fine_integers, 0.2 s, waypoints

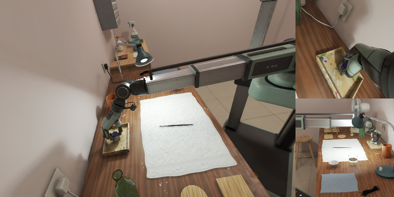R 713 -562 39, 0 0 -100, 97 -26 0, 26, tips 15 25 124, 21 65 126, 4 67 126, -12 60 122. Camera 914 -93 567, -57 -58 -58, -63 77 -14
71256,-56178,3939,-24928,-19080,-29,2559,1471,2525,12448,2092,6481,12575,406,6686,12582,-1235,6035,12167

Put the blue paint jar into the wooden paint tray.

71234,-56206,3883,-24968,-19022,-25,2685,1465,2443,12447,2079,6578,12565,412,6783,12580,-1237,6110,12170
